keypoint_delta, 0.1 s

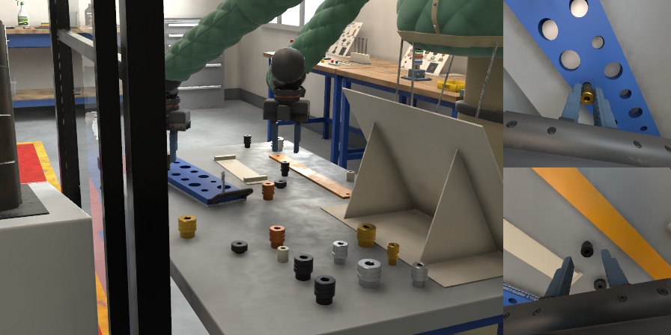R 91 386 1588, 0 100 0, 97 0 -23, 43. L -207 407 1558, 0 100 0, 98 0 -22, 19. Base. Camera 462, 0 27 96, 100 -1 0

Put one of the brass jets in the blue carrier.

R500500500 L501507499491500502507500499 B500500500
